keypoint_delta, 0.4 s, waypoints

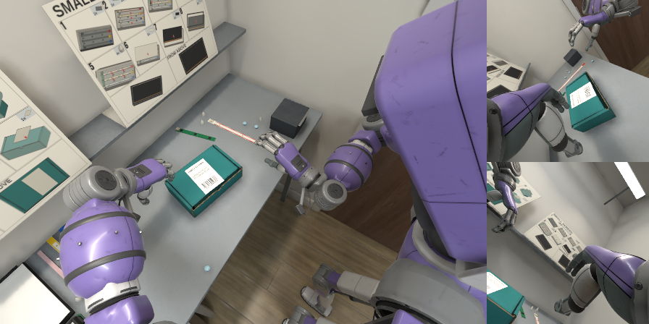R 65 602 441, -60 47 64, -38 -88 29, 59, tips 15 10 125, 21 84 126, 4 84 126, -13 84 122. L -224 592 311, -14 98 13, -56 3 -83, 70, tips 15 -4 124, 21 -89 125, 4 -89 126, -12 -90 121. Base. Camera 1620, 0 83 56, 100 0 0

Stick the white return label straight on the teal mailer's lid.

done
